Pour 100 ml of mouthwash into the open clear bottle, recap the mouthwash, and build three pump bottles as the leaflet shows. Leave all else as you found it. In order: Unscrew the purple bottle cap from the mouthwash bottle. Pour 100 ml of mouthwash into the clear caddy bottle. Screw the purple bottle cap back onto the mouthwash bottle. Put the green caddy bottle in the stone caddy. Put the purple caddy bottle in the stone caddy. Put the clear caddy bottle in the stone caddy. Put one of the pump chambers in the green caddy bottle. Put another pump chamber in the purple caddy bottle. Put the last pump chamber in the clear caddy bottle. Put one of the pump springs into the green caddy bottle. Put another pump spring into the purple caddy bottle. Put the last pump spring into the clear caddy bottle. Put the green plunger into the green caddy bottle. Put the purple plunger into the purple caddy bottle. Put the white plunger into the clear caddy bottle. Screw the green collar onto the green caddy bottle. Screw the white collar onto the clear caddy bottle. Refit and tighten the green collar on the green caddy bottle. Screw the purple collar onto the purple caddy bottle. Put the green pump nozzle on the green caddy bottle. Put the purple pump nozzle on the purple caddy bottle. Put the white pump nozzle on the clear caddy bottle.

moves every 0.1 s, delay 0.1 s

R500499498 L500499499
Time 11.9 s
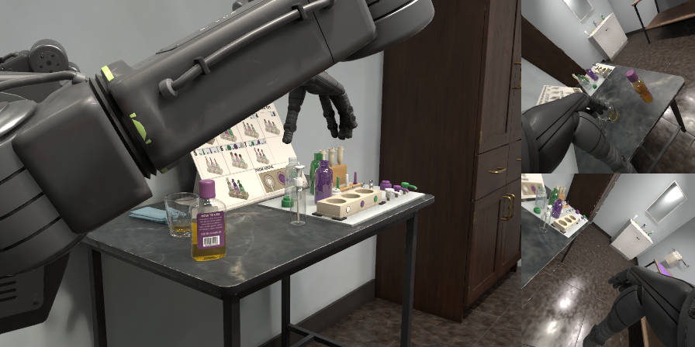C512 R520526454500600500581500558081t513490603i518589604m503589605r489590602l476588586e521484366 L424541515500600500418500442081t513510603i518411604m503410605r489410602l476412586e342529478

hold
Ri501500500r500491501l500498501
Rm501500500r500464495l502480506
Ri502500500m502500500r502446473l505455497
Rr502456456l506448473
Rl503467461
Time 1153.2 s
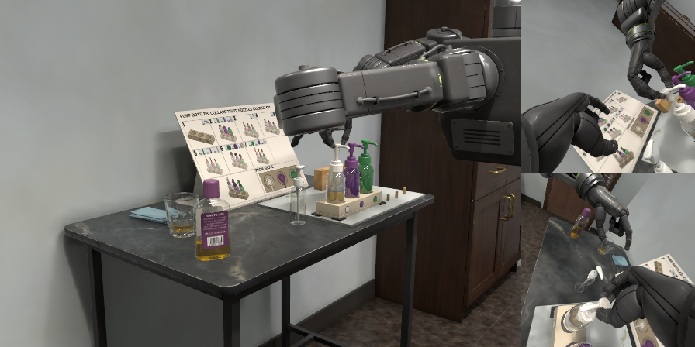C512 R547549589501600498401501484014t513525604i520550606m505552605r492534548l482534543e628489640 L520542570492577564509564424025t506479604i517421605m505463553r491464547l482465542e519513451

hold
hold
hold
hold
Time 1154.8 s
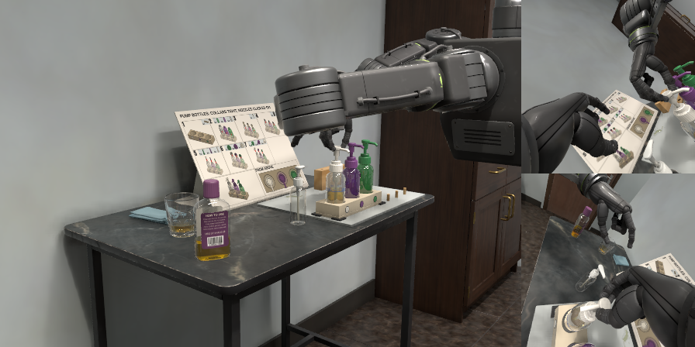C512 R547551589501600498401501484013t513525604i521550606m504552605r492535547l482535543e627489639 L520542570492577564509564424025t506479604i517421605m505463553r491464547l482465542e519513451

hold
hold
hold
hold
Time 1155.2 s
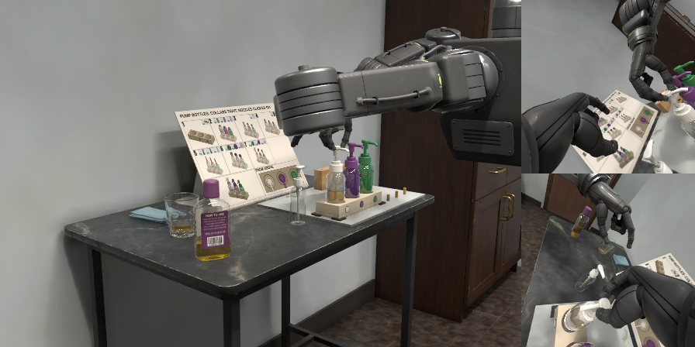C512 R547551589501600498401501484013t513525604i521550605m504552605r492535547l482535542e627489639 L520542570492577564509564424025t506479604i517421605m505463553r491464547l482465542e519513451

hold
R502500500
hold
hold
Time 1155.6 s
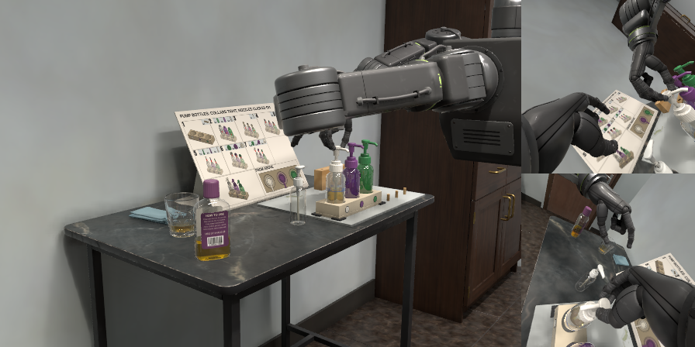C512 R548551589501600498401501484013t513525604i521550605m504552605r492535547l482535542e628489639 L520542570492577564509564424025t506479604i517421605m505463553r491464547l482465542e519513451

R502500500
hold
hold
hold
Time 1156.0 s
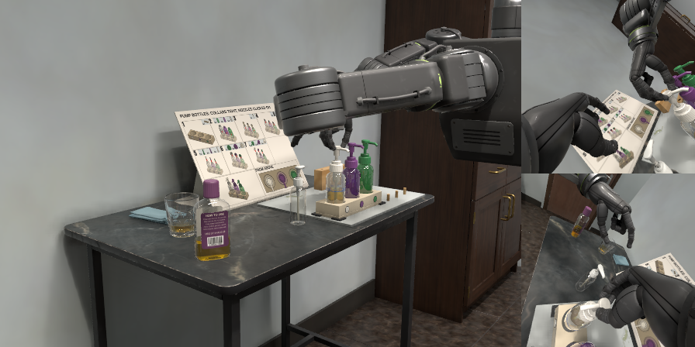C512 R548551589501600498401501484013t513525604i521550605m504552605r492535547l482535542e628489639 L520542570492577564509564424025t506479604i517421605m505463553r491464547l482465542e519513451

hold
hold
hold
hold
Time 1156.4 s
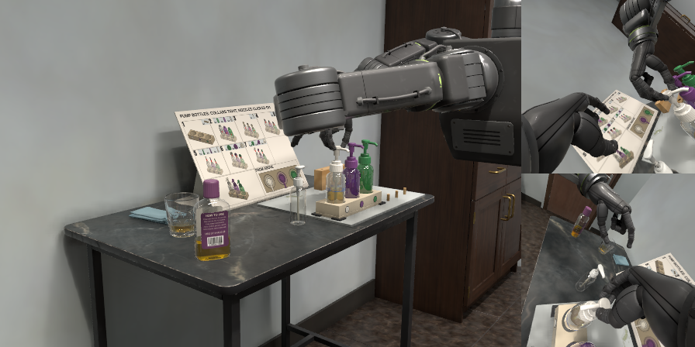C512 R548551589501600498401501484013t513525604i521550605m504552605r492535547l482535542e628489639 L520542570492577564509564424025t506479604i517421605m505463553r491464547l482465542e519513451

hold
hold
hold
hold
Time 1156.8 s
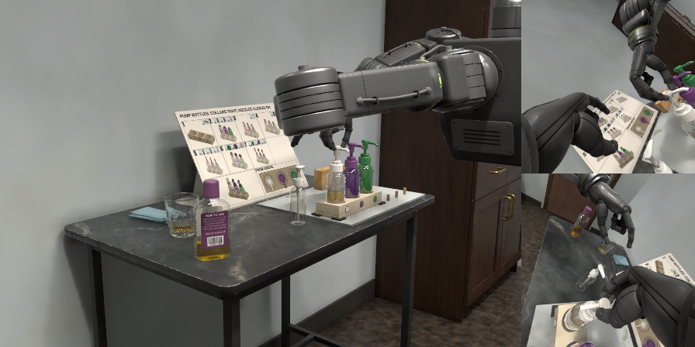C512 R548551589501600498401501484013t513525604i521550605m504552605r492535547l482535542e628489639 L520542570492577564509564424025t506479604i517421605m505463553r491464547l482465542e519513451

hold
hold
Rt501515495r500501500 Lt502503500i499502500m500500502r500501502l500501501
Rt500507498i499497499m500497499 Lt507515500i495506500m500501507r500502506l500502505
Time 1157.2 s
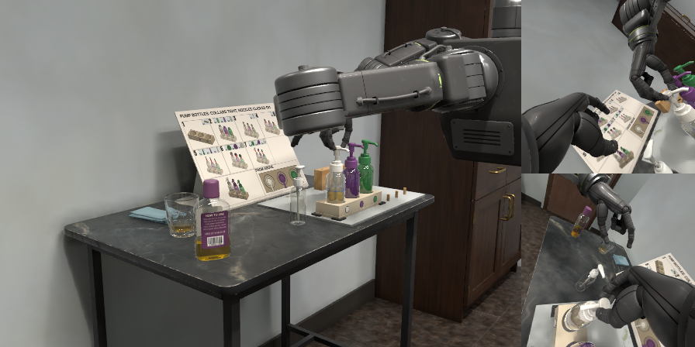C512 R548551589501600498401501484013t513525604i521550605m504552605r492535547l482535542e628489639 L520542570492577564509564424025t506480604i517422605m505463553r491464547l482465543e519513451

Rt500499500i500501500m500501500r500499500 Lt506520500i495500500
Rr500499500 Lt504519500i497496500m500500505
Rt500498500i500501500m500502500 Lm500500504r500500502
Rt500498500i500502500m500502500 Lr500500502l500500501
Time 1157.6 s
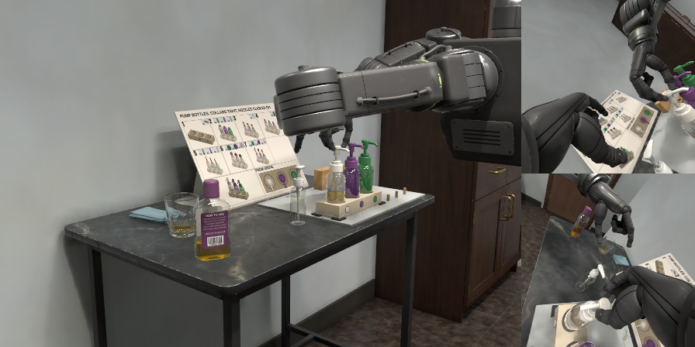C512 R548551589501600498401501484017t513523604i521551606m504554605r492535547l482535542e628489639 L520542570492577564509564424046t512500604i513420605m505463560r491466553l482467547e519513451

Rt500497500i500503500m500503500 Ll500500501
Rt500492500i499513499m500509500r500499503l500499501 Lr500500502l500500501
Rt500487500i499516499m501513500l500498504 Ll500500501
Rt500487500i499515500m501513500r500499506l500499503 Ll501500501
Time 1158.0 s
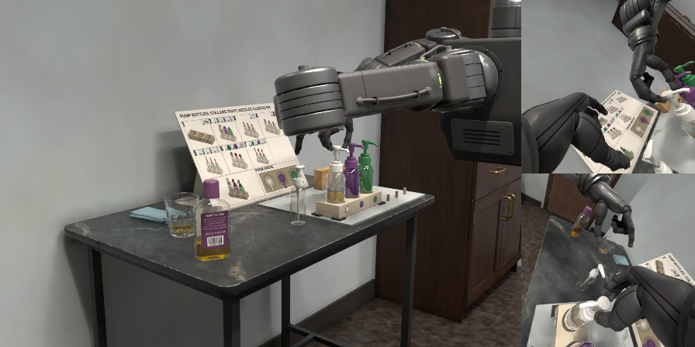C512 R548551589501600498401501484034t513516604i521562605m504562605r492534549l482534544e628489639 L520542570492577564509564424048t512502604i513420605m505464562r491466555l482467549e519513451

Rt500492500l501499505 Ll501500501
hold
Rr500500502l501500503 Ll500500501
Rr500500502
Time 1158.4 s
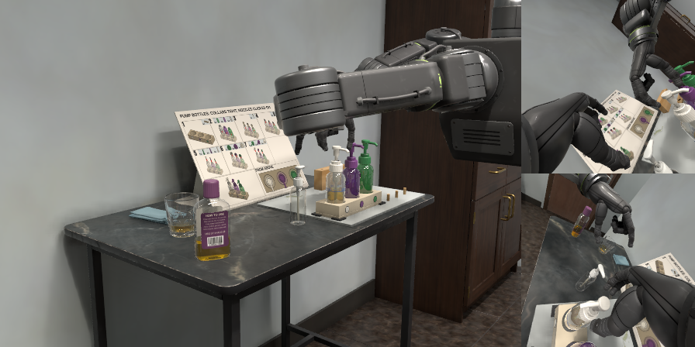C512 R548551589501600498401501484050t513508604i520570606m505570605r492533554l482533549e628489639 L520542570492577564509564424048t512502604i513420605m505464562r491466556l482467550e519513451

Rl500500501
hold
hold
R503493500
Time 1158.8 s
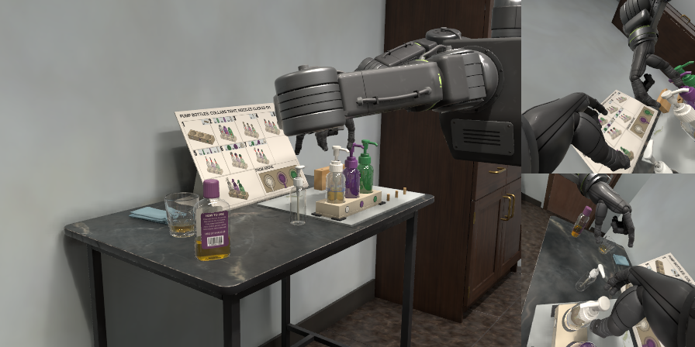C512 R548551589501600498401501484050t513508604i520570606m505570605r492533555l482533550e628489639 L520542570492577564509564424048t512502604i513420605m505464562r491466556l482467550e519513451

R506483501
R516474505
R528470509
R538468512
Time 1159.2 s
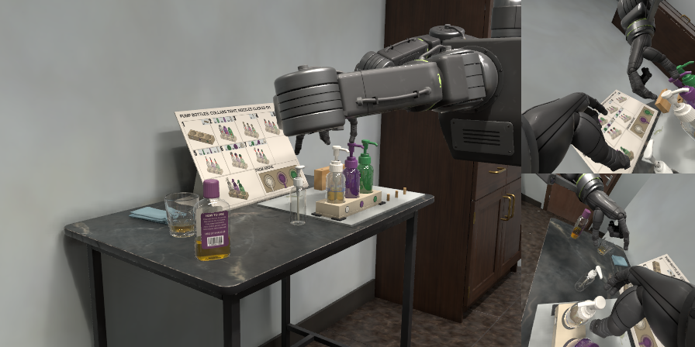C512 R551544590501600498401500484050t513508604i520571606m505570605r492533555l482533550e633486640 L520542570492577564509564424048t512502604i513420605m505464562r491466556l482467550e519513451

R543469513
R540471512e547490504
R533476511
R523483507
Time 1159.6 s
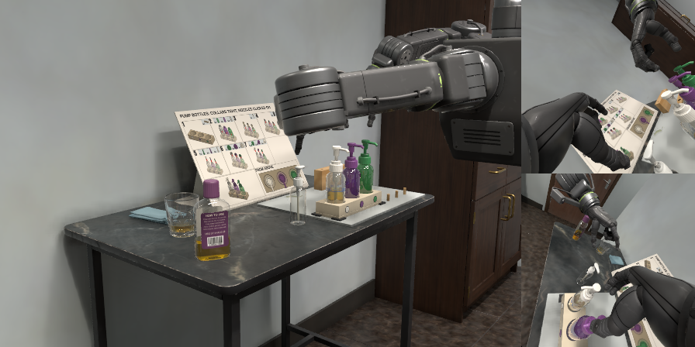C512 R564535594500600498401500484050t513508604i520571606m505570605r492533555l482533550e648483642 L520542570492577564509564424048t512502604i513420605m505464562r491466556l482467550e519513451

R514491504
hold
hold
hold
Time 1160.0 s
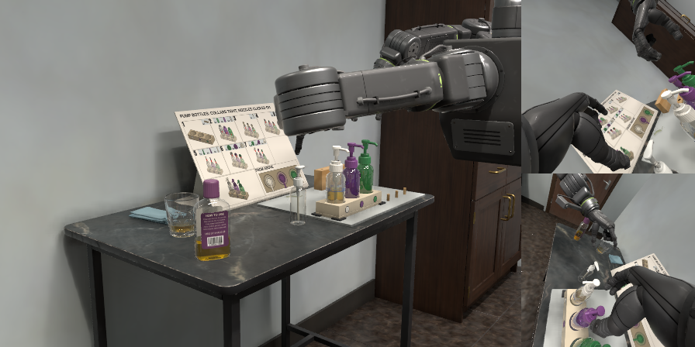C512 R567533595501600498401501484050t513508604i520571606m505570605r492533555l482533550e652483642 L520542570492577564509564424048t512502604i513420605m505464562r491466556l482467550e519513451

hold
hold
hold
L502500501
